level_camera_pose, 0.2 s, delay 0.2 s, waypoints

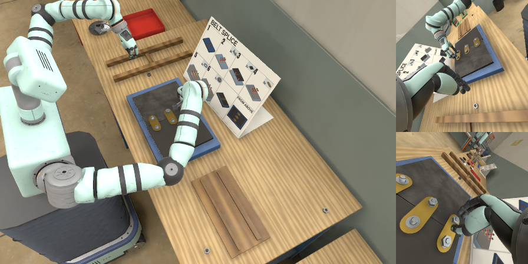R -58 963 782, -1 100 3, -36 -3 93, 26, tips 12 20 105, 18 58 105, 4 59 106. L -276 884 966, -1 100 0, -78 -1 63, 0, tips 12 -49 99, 17 -33 102, 4 -37 102. Base. Camera 1887, 0 83 55, 100 0 0
R486741445499600503464497593026t500500500i500500500m500500500 L431721491499600500422499563000t500500500i500500500m500500500 B500500500

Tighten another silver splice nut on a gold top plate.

R488741440498600502439497579026t500499499m500501499 L431721491499600500422499562000t503500500i500502499
